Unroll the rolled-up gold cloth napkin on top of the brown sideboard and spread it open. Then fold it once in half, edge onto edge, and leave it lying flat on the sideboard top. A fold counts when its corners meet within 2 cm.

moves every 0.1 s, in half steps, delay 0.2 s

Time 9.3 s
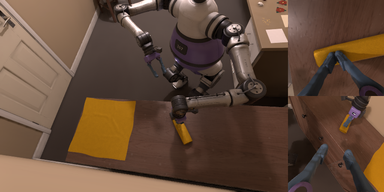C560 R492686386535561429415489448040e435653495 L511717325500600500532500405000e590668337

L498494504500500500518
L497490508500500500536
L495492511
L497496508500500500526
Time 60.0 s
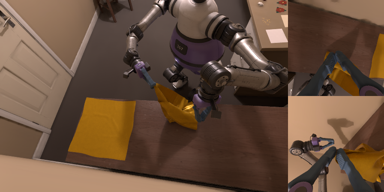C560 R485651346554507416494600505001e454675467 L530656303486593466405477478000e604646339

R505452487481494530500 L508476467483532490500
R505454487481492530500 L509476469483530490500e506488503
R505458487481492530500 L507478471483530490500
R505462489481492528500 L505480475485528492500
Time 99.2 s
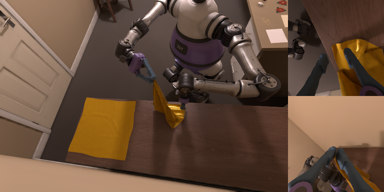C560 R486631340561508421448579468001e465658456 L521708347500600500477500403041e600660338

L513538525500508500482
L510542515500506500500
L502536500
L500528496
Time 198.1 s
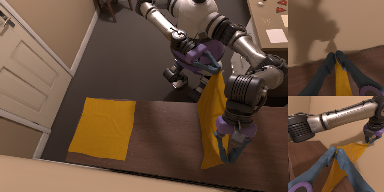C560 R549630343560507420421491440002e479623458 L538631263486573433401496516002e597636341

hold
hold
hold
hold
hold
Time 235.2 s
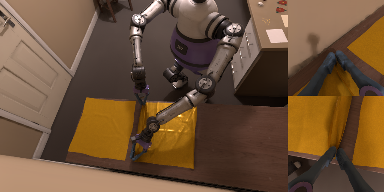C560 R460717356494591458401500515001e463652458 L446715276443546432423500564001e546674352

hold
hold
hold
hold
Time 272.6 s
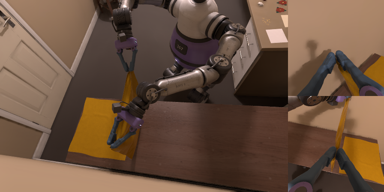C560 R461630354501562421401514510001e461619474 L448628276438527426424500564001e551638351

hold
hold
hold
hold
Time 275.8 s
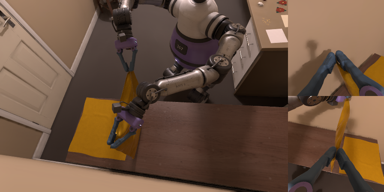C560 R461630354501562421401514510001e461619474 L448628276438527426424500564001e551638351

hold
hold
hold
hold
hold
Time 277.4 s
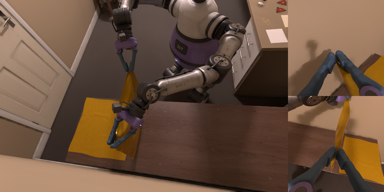C560 R461630354501562421401514510001e461619474 L448628276438527426424500564001e551638351

hold
hold
hold
hold
hold
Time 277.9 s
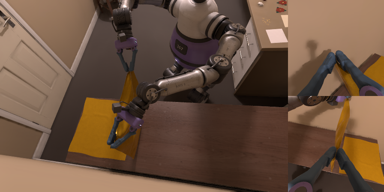C560 R461630354501562421401514510001e461619474 L448628276438527426424500564001e551638351

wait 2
R508512497500498500500 L508512499502500498500
R518528496500496500500 L518528496504500496500
R530542495498494500500 L529542493506498495500
R540550494498494500500 L541552492506496495500
R549560493498494500500e494508503 L551560492508494495500
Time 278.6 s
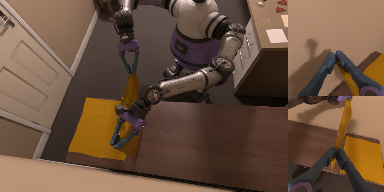C560 R464636353503561421401514507001e459621475 L452634276439530427423500564001e555640348

R559564492498492498500e498506498 L557566490508492495500
R561566491498492498500 L559568490507492493500
R559566492496492500500 L561566489509492493500e554518480
R563566491496492498500 L563568489509490493500e553514484
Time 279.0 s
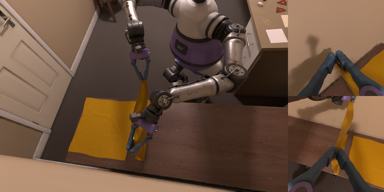C560 R477650352508560420401514501001e458623474 L464648274445536425420500560001e568646342

R565568491498492498500 L565568489509490493500
R567570491498490498500e516510476 L567570489510490495500
R567568491498490498500 L567570489510490495500
R567566491496492498500 L565568491510490495500
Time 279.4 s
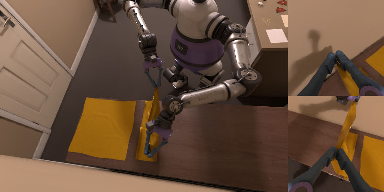C560 R491665350513558419401515494001e460625470 L479663271452544424415500553001e581650338

R565566491496492498500 L563568491510490495500
R563566491498492498500e533508468 L563570489510488495500
R563568491498492498500e525526467 L563570489508488495500
R563568491496490498500e511548469 L563570489508488495500
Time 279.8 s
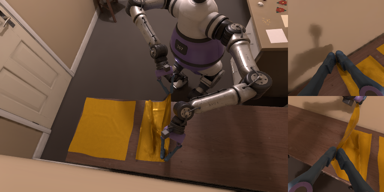C560 R506680347519556419402516488001e467627464 L493679269460551423411500546001e591655337

R561568491496490496500 L563570489508488495500
R559566492496492496500 L561568489508488497500
R560564494496492496500 L559566490508488497500
R555560492494492499500 L555560490508490497500
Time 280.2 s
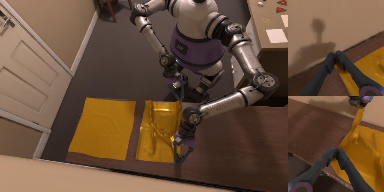C560 R520695346526553419403517480001e469639456 L508694267469556423407500538001e600659338

R549554493494492499500 L549556493508490497500
R548546495496492498500 L548550493508490497500
R542542493496492498500 L544546493508490497500
R538538494496492498500 L538540494508490497500
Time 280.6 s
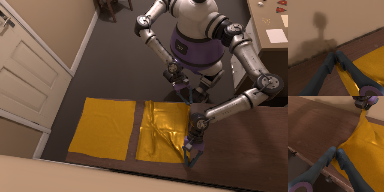C560 R532707344532550419405518474001e472654452 L519707265476561424405500530001e605662338

R530532497496494498500 L532532495506490497500
R524524497 L524524497
R518516498 L518516498500496500500
R508508499 L510508499500496500500
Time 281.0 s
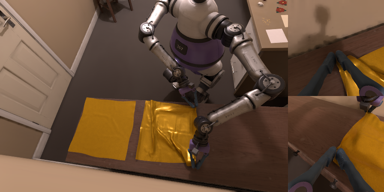C560 R538714343536547419407518469001e475662450 L526714264482564425403500524001e607664339

R502502500
hold
hold
hold
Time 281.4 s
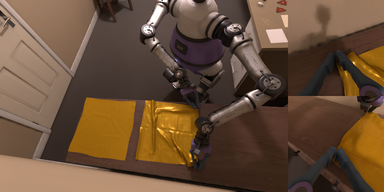C560 R540716343536547419407518469001e476665450 L528716264483564425403500523001e608664339

hold
hold
hold
hold
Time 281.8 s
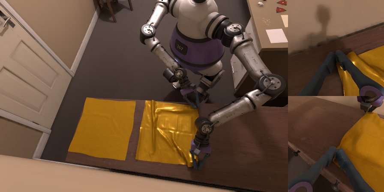C560 R540716343536547419407518469001e476665450 L528716264483564425403500523001e608664339

hold
hold
hold
hold
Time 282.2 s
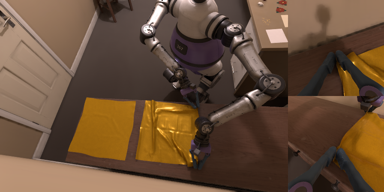C560 R540716343536547419407518469001e476665450 L528716264483564425403500523001e608664339

hold
hold
hold
hold
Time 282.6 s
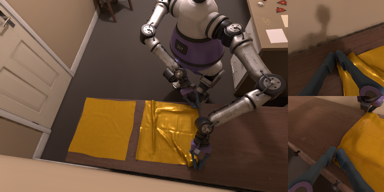C560 R540716343536547419407518469001e476665450 L528716264483564425403500523001e608664339

hold
hold
hold
hold
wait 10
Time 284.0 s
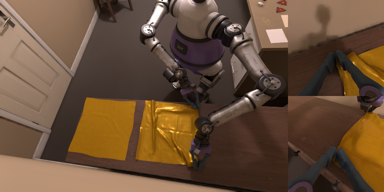C560 R540716343536547419407518469001e476665450 L528716264483564425403500523001e608664339

hold
hold
hold
hold
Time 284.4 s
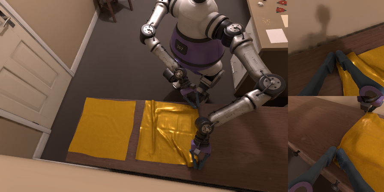C560 R540716343536547419407518469001e476665450 L528716264483564425403500523001e608664339

hold
hold
hold
hold
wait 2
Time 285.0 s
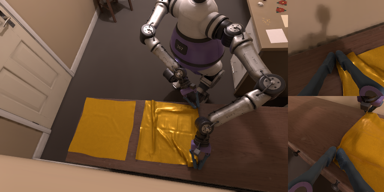C560 R540716343536547419407518469001e476665450 L528716264483564425403500523001e608664339

hold
hold
hold
hold
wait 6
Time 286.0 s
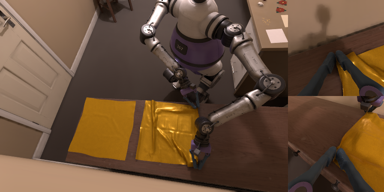C560 R540716343536547419407518469001e476665450 L528716264483564425403500523001e608664339

hold
hold
hold
hold
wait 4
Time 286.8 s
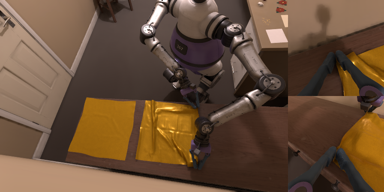C560 R540716343536547419407518469001e476665450 L528716264483564425403500523001e608664339

hold
hold
hold
hold
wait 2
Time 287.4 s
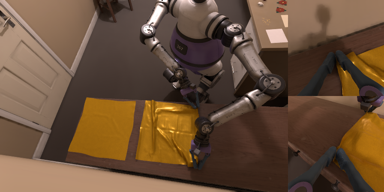C560 R540716343536547419407518469001e476665450 L528716264483564425403500523001e608664339

hold
hold
hold
hold
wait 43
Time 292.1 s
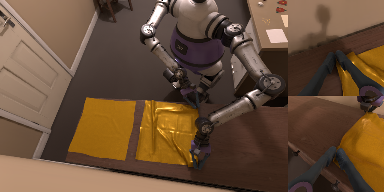C560 R540716343536547419407518469001e476665450 L528716264483564425403500523001e608664339

hold
hold
hold
hold
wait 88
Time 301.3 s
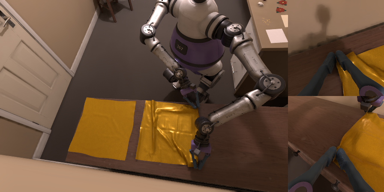C560 R540716343536547419407518469001e476665450 L528716264483564425403500523001e608664339

hold
hold
hold
hold
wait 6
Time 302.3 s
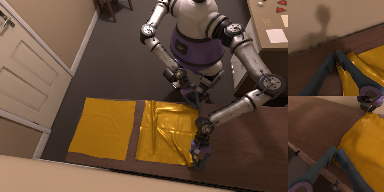C560 R540716343536547419407518469001e476665450 L528716264483564425403500523001e608664339

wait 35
R498482498496500496500 L498482500
R496462498489500495500 L498462498
R494442499489500495500 L496440496500502500500
R498428496492500497500 L496424496500504500500
R497416492494500497500 L495416494500506500500
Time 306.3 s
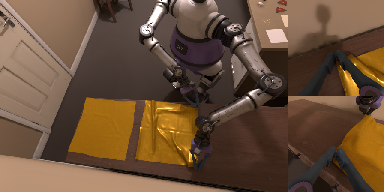C560 R539710343536542417407519469001e474666451 L527710264483564425403500523001e608663339

R495412492496502498500e496444502 L493412491500506500500e498470502
R493410491498502498500e502434504 L493410489498506500500
R493412489498502498500e511420505 L491412489496508500500
R491418489500504500500e519410508 L489418491496508500500
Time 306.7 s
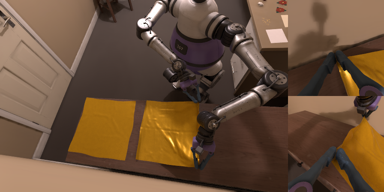C560 R538689341536538415407519469001e472652452 L525688262479563426404500528001e609657339

R485426492502504502500e525408511 L485424494496508502500
R477442496505504506500e520428514 L477442496498508502500
R472462499507506507500e507460511 L472464499498508500500
R468488503511508505500 L468486503496508500500
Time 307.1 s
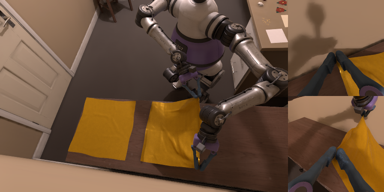C560 R535673339534539414406519472001e476637453 L523673260474562426406500533001e607654339

R467506508512508503500 L469504507
R473516509513508505500 L473514509498504502500
R479520506513506505500 L477518507498504502500
R488512503508502503500 L488512503500504500500
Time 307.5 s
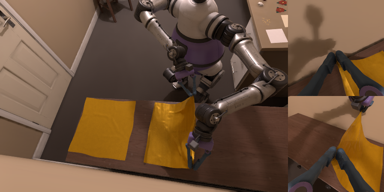C560 R529672340527547416404517478001e476630456 L516671262470560426407500538001e603652338

hold
R498500502 L500500500
hold
hold
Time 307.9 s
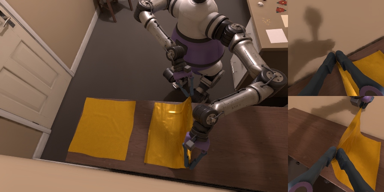C560 R526674341525552418403516481001e476631456 L514673262468560427408500540001e602653338

hold
hold
hold
hold
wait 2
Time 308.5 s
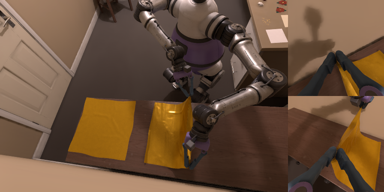C560 R526674341525552418403516481001e476631456 L514673262468560427408500540001e602653338

hold
hold
hold
hold
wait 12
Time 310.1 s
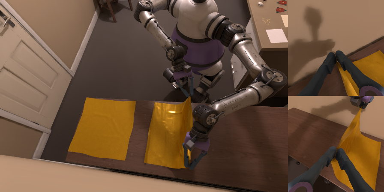C560 R526674341525552418403516481001e476631456 L514673262468560427408500540001e602653338

hold
hold
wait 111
R489506507506504501500 L483504510498500500500
R474512517510508503500 L462510520496500502500
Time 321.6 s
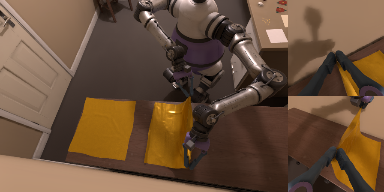C560 R526674341525552418403516481001e476631456 L514673262468560427408500540001e602653338

R460522520513512505500 L448522524496498502500
R454534521517514506500 L442534522496496500500
R448546518519516508500e496496504 L438546519494496501500
R441556516521516508500e496504500 L435554517494496503500e448510500
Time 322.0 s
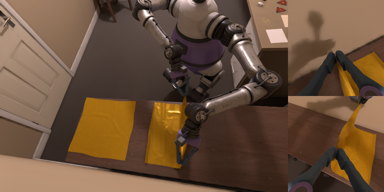C560 R518679345516560422401514491001e473629458 L503678267469558424408500538001e595654337

R437564517523516506500e492516497 L435562515496498502500
R435566515523514504500e489524495 L435564515496498502500
R437566515523514504500 L437566515
R437566515523514504500 L439562513496498500500
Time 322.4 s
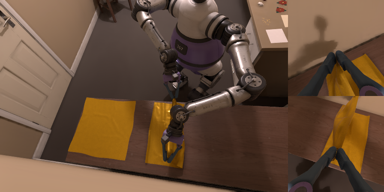C560 R505692349505573432401510504001e472632458 L489691270470555422407500536001e582658338

R441562512521512504500 L441560512
R443558512520512502500 L445558512498498500500
R451550511518508502500 L453550511
R459542508514506502500e501522494 L459542510
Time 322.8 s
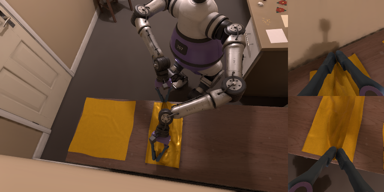C560 R493705351498582443401507514001e470638457 L477703273471553421406501535001e571663340

R470532505508506501500 L469530507
R480522504506504501500 L480518504
R488510503 L490510501
R498502500500502500500
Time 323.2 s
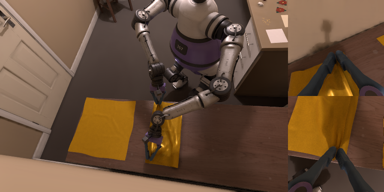C560 R484714353494587451402505519001e469644455 L469712274471553420406501534001e560668343

hold
R500498500
hold
hold
hold
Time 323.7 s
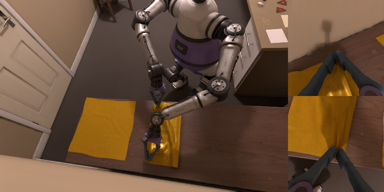C560 R483714353494587452402504520001e469645455 L468712274471553420406501534001e559669344

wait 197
R488502503502500500500 L494502501500498500500
R479504506504500502500 L486504502500496500500
R479510506504498502500 L486510503500496500500
R484514504506498501500 L490514503500496500500
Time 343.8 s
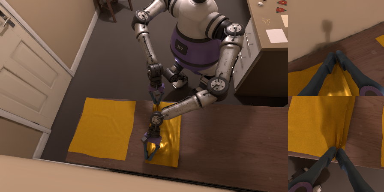C560 R482714354494588453402504520001e469645455 L467713274472553420406500533001e558669345

R488516501 L494516501
R492516501504502500500 L496514500
L496508500
R500502500
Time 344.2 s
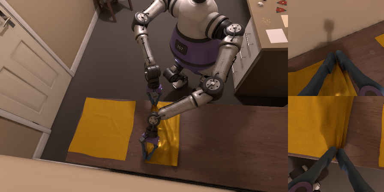C560 R478718354493590456402503520001e468648455 L465716275474553419405501531001e553671347

L500500500
hold
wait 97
R502484500
R504468498
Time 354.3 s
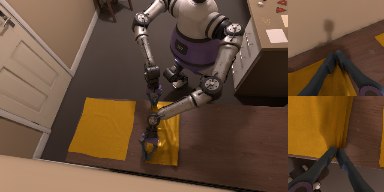C560 R478718354493590457402503520001e468649455 L465716275474553419405501531001e553671347

R504458498
R506456497e508474499
R504464498
R500478498
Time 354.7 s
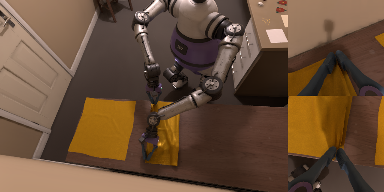C560 R479711354493590456402503520001e469644455 L465716275474553419405501531001e553671347

R494500501
R488520503
R487534505
R487536505
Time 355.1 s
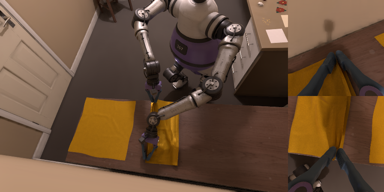C560 R479708354493590457402503520001e468644456 L465716275474553419405500531001e553671347

R490534503
R492528503
R494520503
R496514502
